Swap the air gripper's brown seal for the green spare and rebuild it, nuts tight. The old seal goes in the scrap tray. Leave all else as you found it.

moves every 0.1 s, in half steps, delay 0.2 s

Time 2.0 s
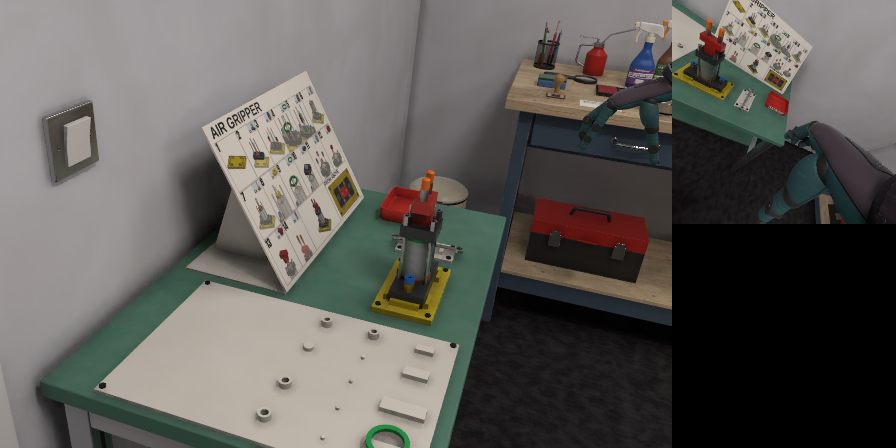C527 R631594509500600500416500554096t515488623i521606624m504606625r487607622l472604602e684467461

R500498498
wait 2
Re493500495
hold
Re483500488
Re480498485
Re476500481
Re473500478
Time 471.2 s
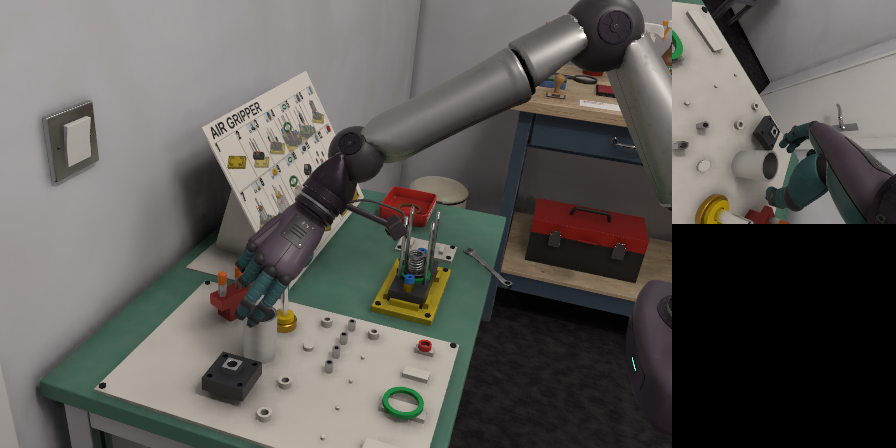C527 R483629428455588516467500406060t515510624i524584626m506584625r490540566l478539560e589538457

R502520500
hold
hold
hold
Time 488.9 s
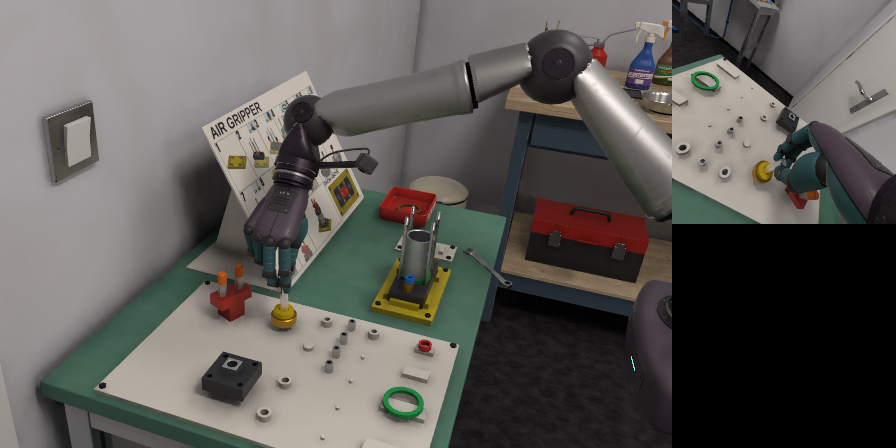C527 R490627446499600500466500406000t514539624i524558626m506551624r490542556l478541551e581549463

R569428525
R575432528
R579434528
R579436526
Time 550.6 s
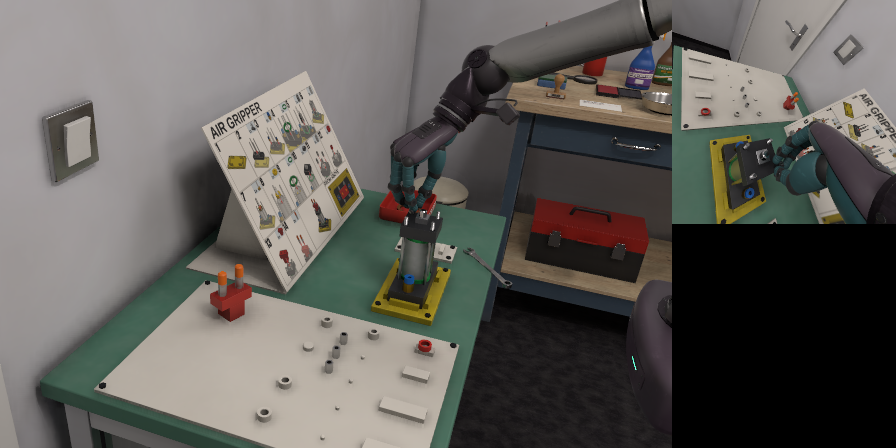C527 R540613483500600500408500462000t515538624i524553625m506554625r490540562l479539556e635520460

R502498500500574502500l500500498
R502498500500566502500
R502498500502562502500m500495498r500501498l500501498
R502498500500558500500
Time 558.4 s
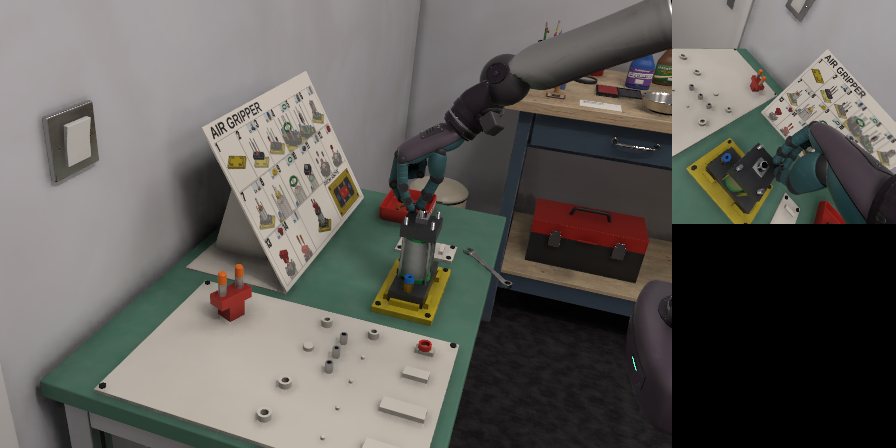C527 R540613483500600500401500516001t514538624i524553625m506554625r490540559l479540554e636517447

R500498498500558500500l500501498
R500498498500558500500r499501499
R500498498500558500500m500496498
R500498500502558500500r499502499
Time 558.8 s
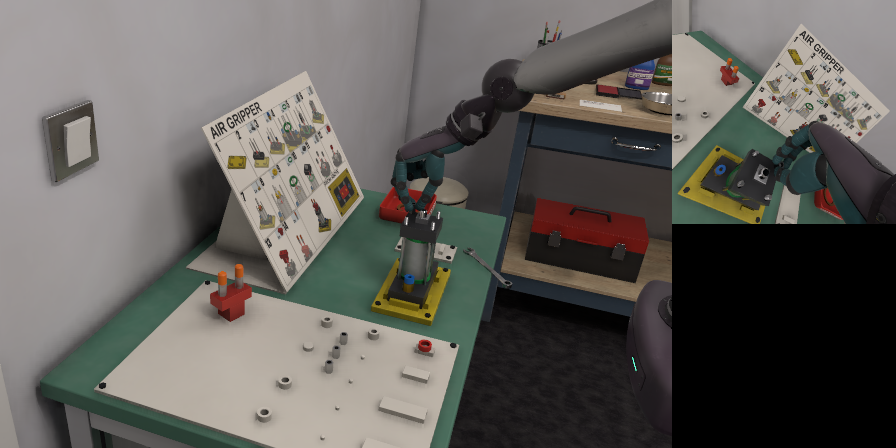C527 R540613483501600500411501546001t514538624i524553626m506555625r490541557l479541551e635516440

R500498500502558500500t502510497i498495498m500495497
R500498500502558502500m499494497
R500498500502558502500
R500498500502562502500
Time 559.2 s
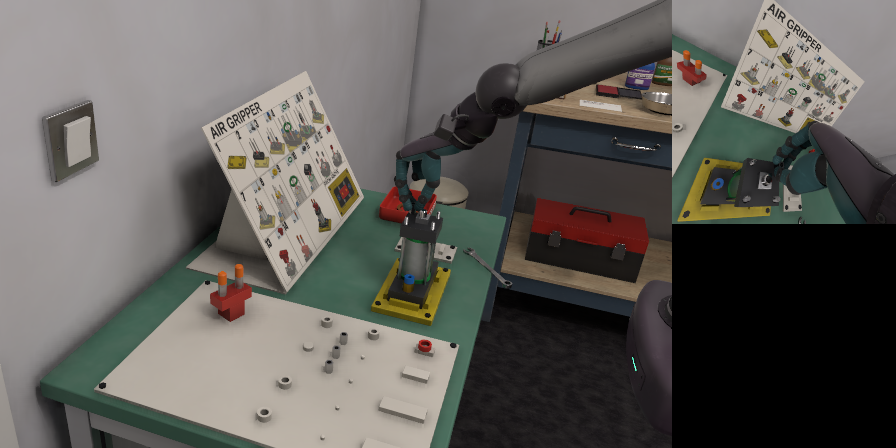C527 R540613483501600500429501571000t514538624i524553625m506555625r490543556l478541551e633516438

R502498500500566500500t502510496m500495498
R500498500500576500500
R500498500500588500500t502509497m500496498r500501499
R500498502500606500500t502507498i499496499
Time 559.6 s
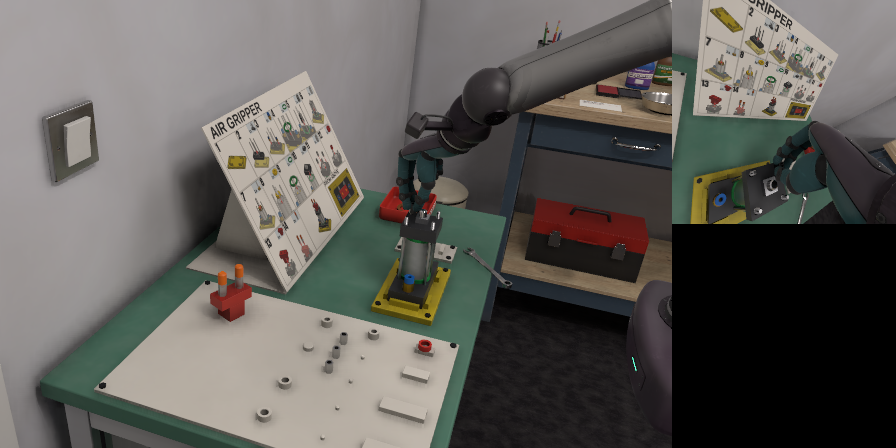C527 R540613482500600500458500591000t514539624i524553626m506554625r490543556l478541551e628516438

R500498502500624500500t502508497i499495498e404528526
R502498500500638500500t502510497
R502500500500646498500t502511496
R502498500500652498500
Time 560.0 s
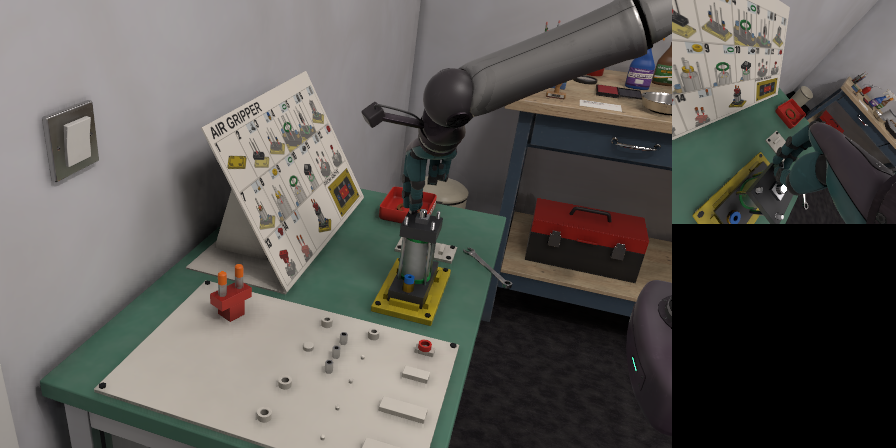C527 R540613483499600499520501598000t514538624i524552625m506554625r490543556l478541551e615520441

R502498500500650498500t502510497i499497499
R502498500500616498500t501504499i499499499m500499499e420550530
R502498500498570498500t500499500i500501500m500501500
R504498501498532498500t500497500i500502500m500503500
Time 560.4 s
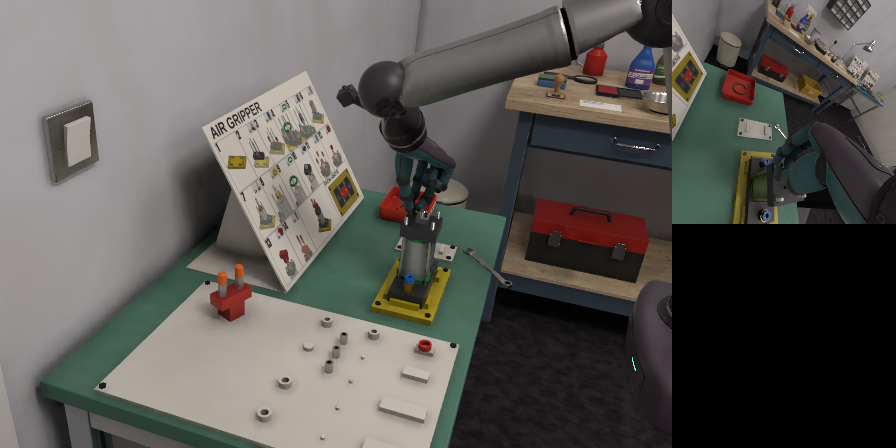C527 R540613483499600501583500555000t515538624i524553625m506554625r490543556l478541551e598528445

Rt500495500i500504500m500504500
R502500498t500496500i500504500m500504500
hold
Rt500499500
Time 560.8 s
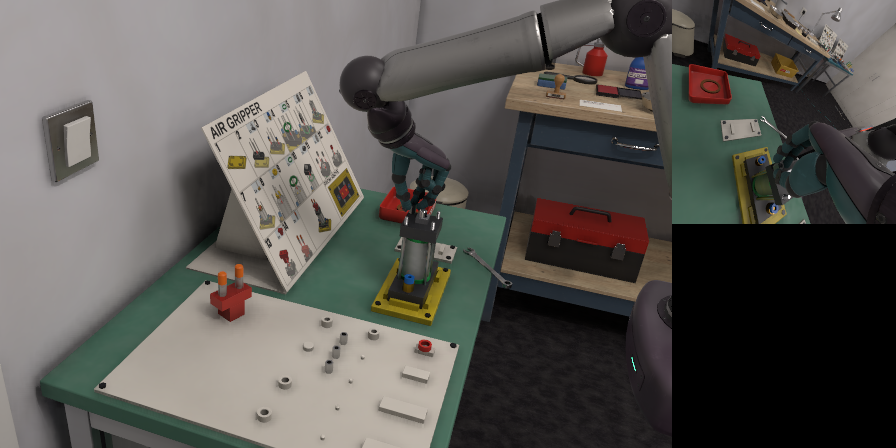C527 R540613483500600500590500543009t514534624i524557625m506558625r490543556l478541551e596530447

Ri500503500m500501500r500499502l500499502
Rm500501500l501498502
Rl501498503
Rt501500500m500501500r500497504l501499505
Rm501501500r500498506
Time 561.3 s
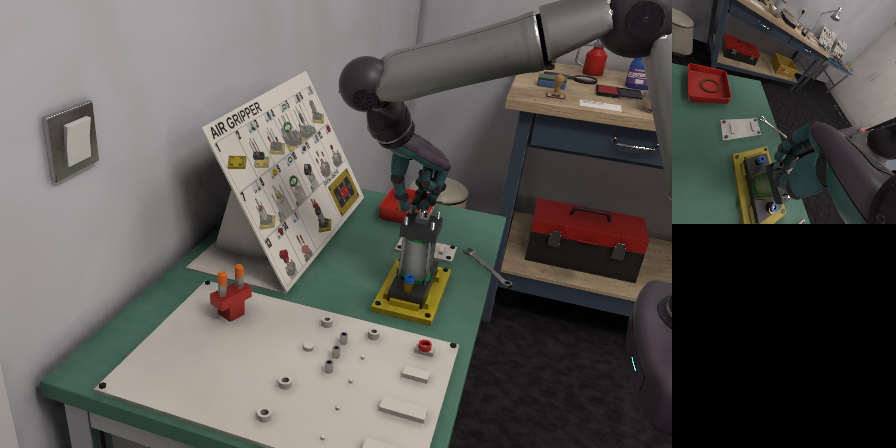C527 R540613483500600500590500543013t514533624i524560625m506560625r490542558l479540553e595530447

hold
Rr500500504l500500503
hold
R504490501500486502500r500500502
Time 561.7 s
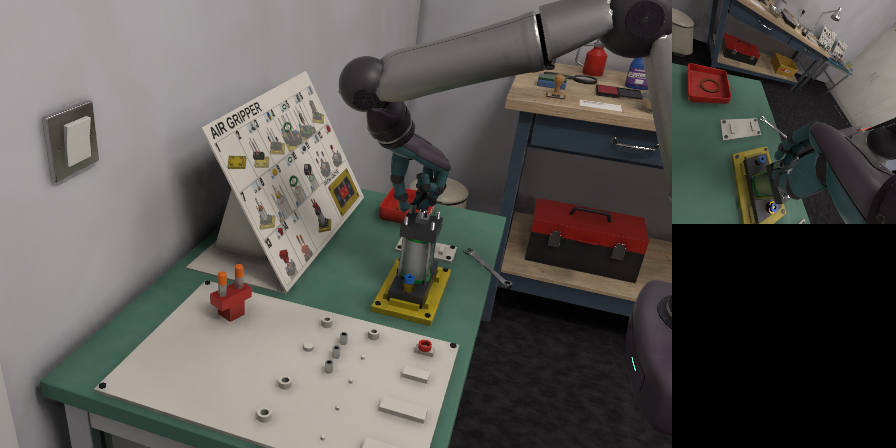C527 R540613483500600500590500543013t515533624i524561625m506561625r490540563l479539557e595530447

R504482501500466502500
R506474501500428502500
R504474501500394500500
R504478501502368500500
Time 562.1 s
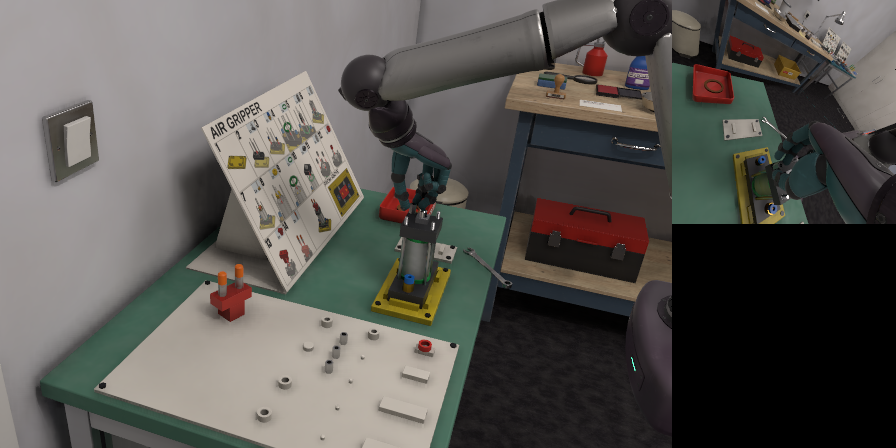C527 R540611483500600500585500552013t515533624i524561625m507561625r490540565l479539559e599527446

R504486499502356500500
R504494499502352500500
R504498499502352500500
R504498499502360500500
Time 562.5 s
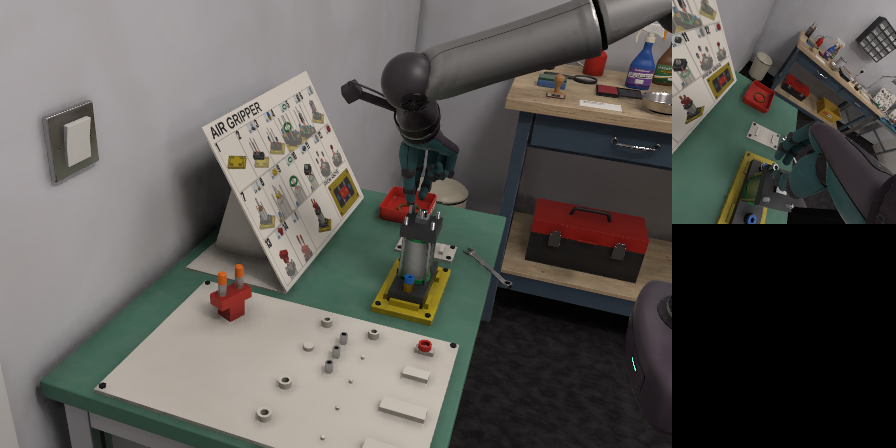C527 R540608483499600499532501595013t515533624i524561625m507561625r490540566l479539559e616519441

R506498499502372500500
R504498501502386502500
R504498502502400502500
R503496504501412504500e538496501
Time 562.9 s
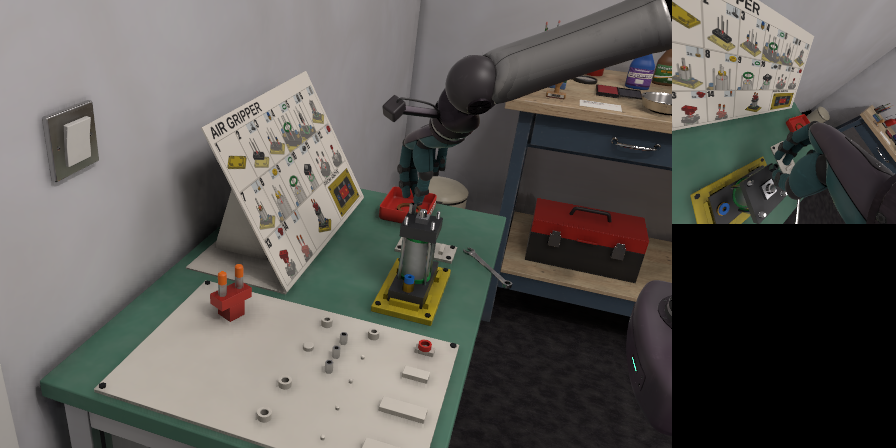C527 R540609482501600499458501591013t515533624i524561625m507561625r490540566l479539559e631516437

R501496504501418504500
R503496504501422504500e523500527
R501496506501424504500
R501496506500422502500e517506555
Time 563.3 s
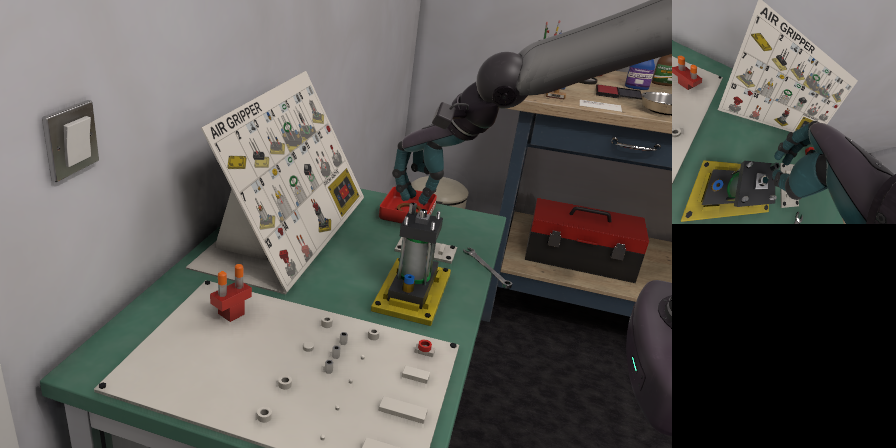C527 R541609482501600499420501560013t515533624i524561625m507561625r490540566l479539559e636515437

R499500504500416502500
R500504502500402502500e518522611
R500512502499392504500
R499516504499394504500
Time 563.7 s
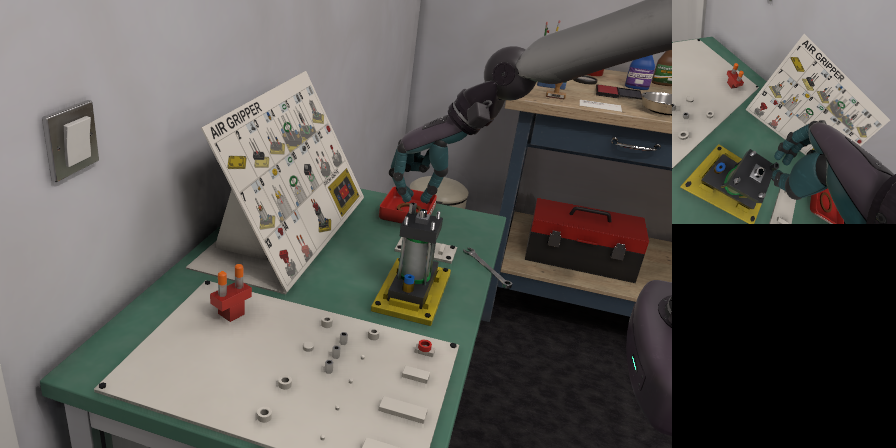C527 R541609483502600500402501521013t515533624i524561625m507561625r490540566l479539559e638517448

R499520504498406504500
R502516502498436504500
Rt500504500i499495500m500496500
hold
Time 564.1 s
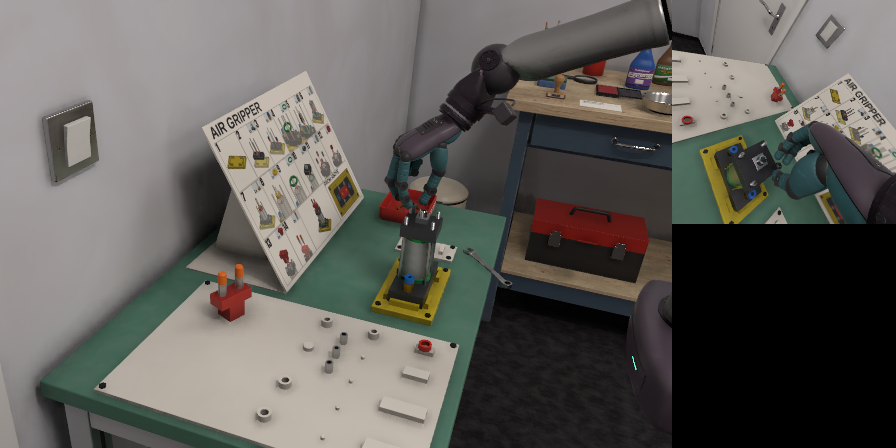C527 R540612483500600500406500466013t515533624i524561625m507561625r490540566l479539559e640524469

Ri500495500m500496500
Rt500503500i500496500m500496500
Rt500503500i500500499m500496500
Rt500499500m500495500
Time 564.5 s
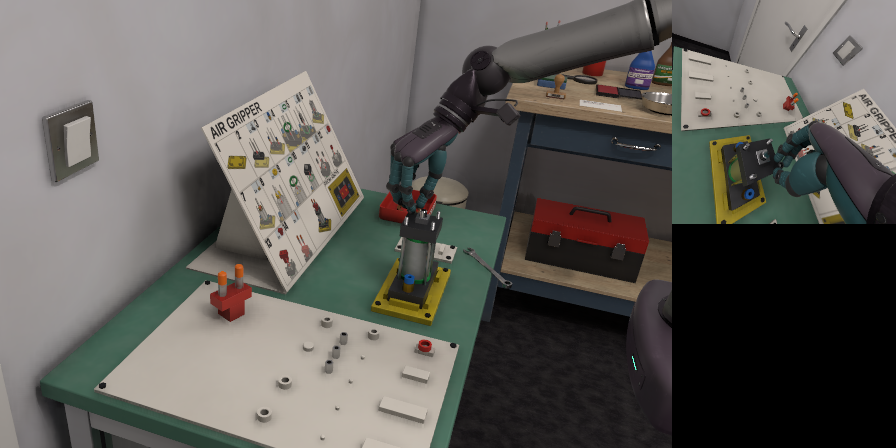C527 R540613483499600500410499457006t515536624i524557626m507557625r490540566l479539559e640525472

Rt500502499i499497499m500499499
Rt501507498i499494499m499498498r500501498l500500498
R502500498502506500500r500500497l501500497
R502500498500534500500
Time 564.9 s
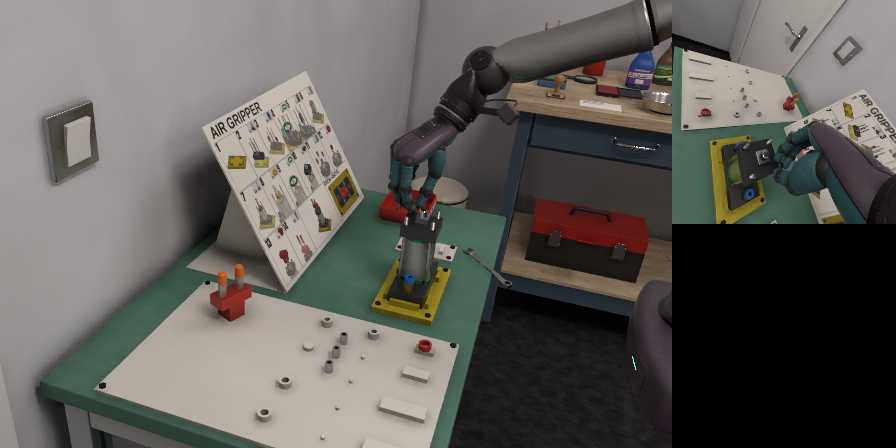C527 R540613483499600499410499457005t515536624i524556625m507555625r490540566l479539559e640525472

R502498498500562500500m500497499r500500497l501501497
R502498498500576500500t500507498i499496499r500500497
R502498498500576500500l500500498
R502498498500570500500i499495499r500500497l500500498
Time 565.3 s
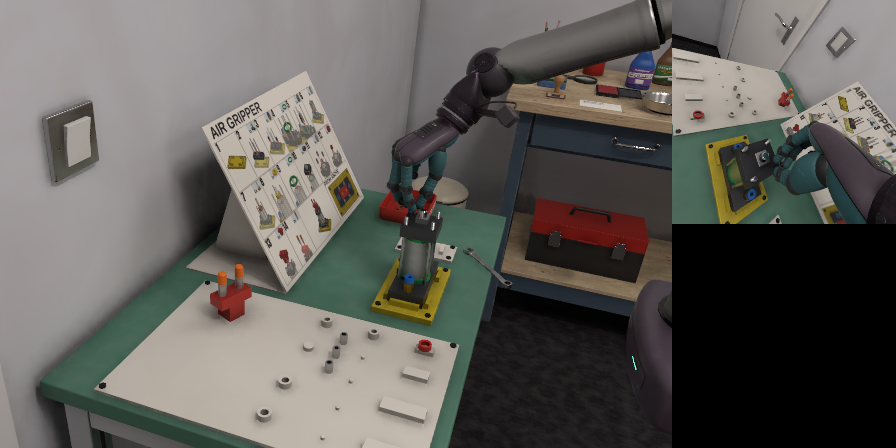C527 R540613483500600500403500476002t515538624i524555625m506555625r490540562l479540556e640521462

R502498500500564500500t501508498m500496499l500500498
R502500500502560500500t501507498m500497499r500501497l500501498
R502500500502558500500l500501498
R502500498502556500500
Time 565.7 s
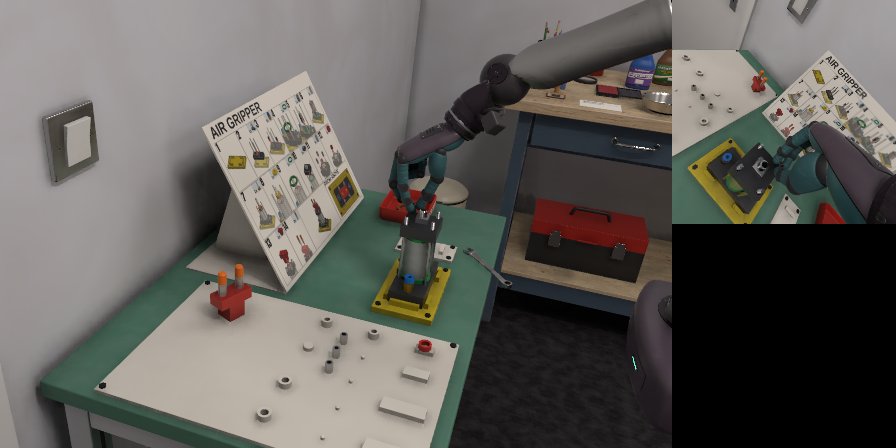C527 R541613483500600499401500514001t515538624i524554626m506555625r490540559l479540553e637517449

R502498500500556502500
R502498500500556502500t501509497i499495498m500496498r500501499l500501499
R502498500500558502500t501510497i498494498m500495498
R500498500500558500500
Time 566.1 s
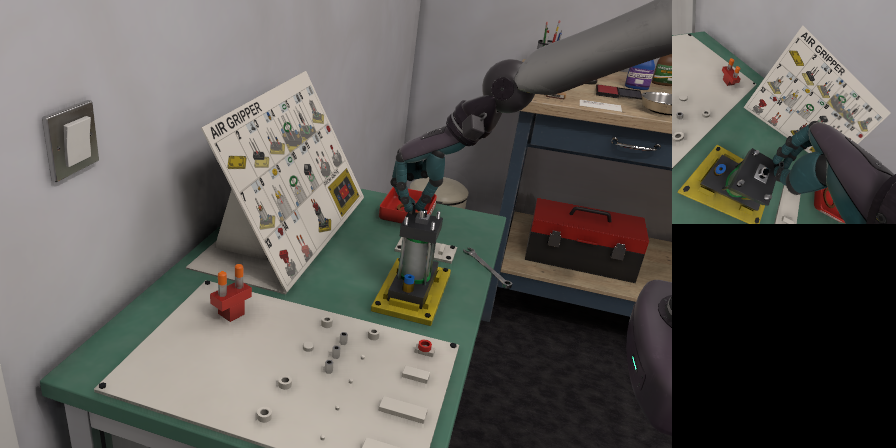C527 R541613483500600500410500544001t515538624i524554626m506555625r490541557l478541552e635516441

R500498500500558500500t501510497i498493498m499494498r499502499
R500498500500560500500m499494497
R500498500502560502500
R502498502502564502500
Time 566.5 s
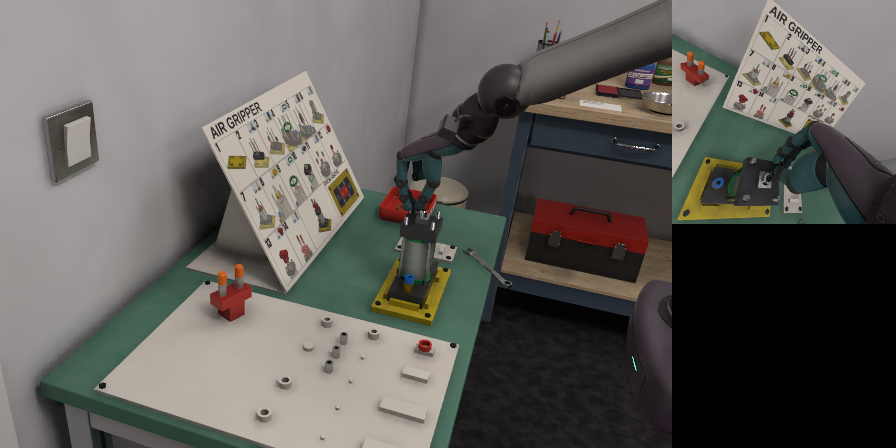C527 R540613483500600499428501569000t515539624i524554626m506555625r490543556l478542551e633515438

R502498500502570500500
R502498500500580500500
R502500502500594500500t502509497i499495497m500496498
R502500502500612500500t501509497
